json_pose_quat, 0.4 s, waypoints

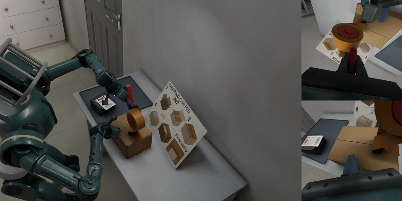R 462 5 140, 51 56 -66, 74 -67 1, 0. L 535 1 331, 59 -6 -81, -36 88 -32, 22. Base. Camera 368 -988 1327, 19 69 -70, 98 -22 5
{"right": {"position": [0.462, 0.005, 0.140], "rotation": [0.165, -0.832, -0.368, -0.380], "gripper": 0.000}, "left": {"position": [0.535, 0.001, 0.331], "rotation": [0.292, -0.226, 0.924, -0.102], "gripper": 0.022}, "base": [0.000, 0.000, 0.000]}

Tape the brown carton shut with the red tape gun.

{"right": {"position": [0.462, 0.005, 0.132], "rotation": [0.163, -0.836, -0.368, -0.373]}, "left": {"position": [0.519, 0.044, 0.322], "rotation": [0.294, -0.238, 0.914, -0.146], "gripper": 0.000}}
